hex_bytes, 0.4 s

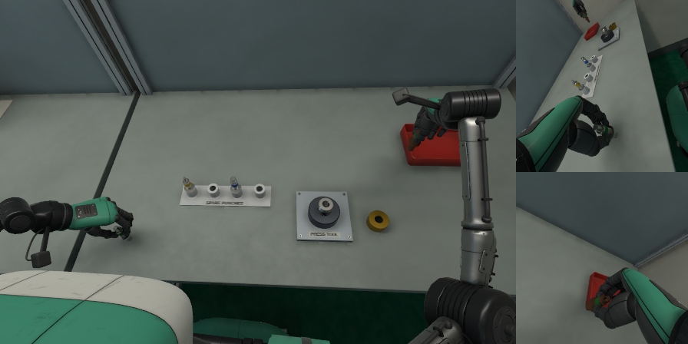R 346 559 445, -1 100 -1, 38 2 92, 9, tips 15 35 124, 21 61 125, 4 58 125, -12 53 122, -28 55 110. L -403 670 264, 0 100 0, -88 0 -47, 11, tips 15 -34 124, 23 -59 125, 6 -61 125, -10 -43 56, -22 -42 51. Camera 725, -6 84 54, 100 7 0

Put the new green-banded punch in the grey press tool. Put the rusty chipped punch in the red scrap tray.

5BBB1C90F7F77F594CFFF80D87E7CD7FC7CA7EE8067EC7F28008008008008008008017FF804800800800FFF8097AF7E68008287F97FE8257F6800800800800800800
